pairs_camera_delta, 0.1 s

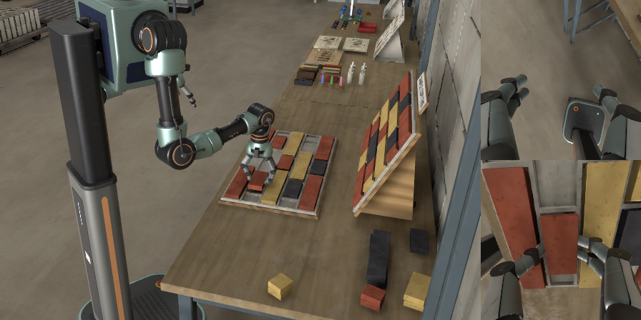R 63 62 1735, -1 88 48, 96 14 -24, 44, tips 0 -30 145, 12 30 146, -12 30 146. L -233 -256 2099, 24 64 73, 68 42 -59, 102, tips 0 60 146, 12 -59 147, -12 -59 147. Base. Camera 1791, 0 -88 -48

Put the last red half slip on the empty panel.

R: position x=+0 y=+0 z=+0 rotation rx=+0.0 ry=+0.0 rz=-0.1 grip=-4 thumb thumb_x=+0 thumb_y=+0 thumb_z=+0 | L: position x=+0 y=+0 z=+0 grip=+1 thumb thumb_x=+0 thumb_y=+0 thumb_z=+0 index index_x=+0 index_y=+0 index_z=+0 middle middle_x=+0 middle_y=-1 middle_z=+0 | base forward=+0 left=+0 turn_left=+0.0
